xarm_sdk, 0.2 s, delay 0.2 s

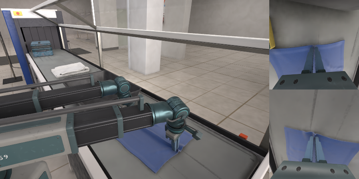R 370 -715 23, 25 -10 -96, -76 60 -26, 6. L 548 -489 23, 25 -11 -96, 76 -60 26, 5. Camera -139 -611 529, 90 13 -42, 13 -99 -1
right.set_servo_cartesian([369.6, -714.7, 22.6, -165.0, 3.9, -127.5])
right.set_gripper_position(68)
left.set_servo_cartesian([547.6, -488.9, 23.3, 164.7, -3.9, 52.8])
left.set_gripper_position(56)

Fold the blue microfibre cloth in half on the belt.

right.set_servo_cartesian([372.3, -717.0, 29.3, -160.1, 4.8, -126.6])
right.set_gripper_position(18)
left.set_servo_cartesian([548.0, -489.1, 30.1, 159.8, -4.7, 53.7])
left.set_gripper_position(75)
